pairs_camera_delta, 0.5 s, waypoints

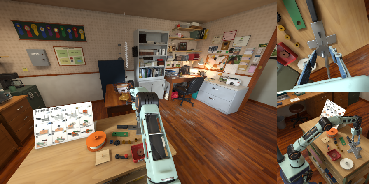R 6 245 863, 17 91 39, 1 -39 92, 51. Camera 682, 0 -92 -39

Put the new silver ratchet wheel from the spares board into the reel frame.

position x=+0 y=+33 z=+14 rotation rx=+0.0 ry=-0.1 rz=+0.1 grip=-10
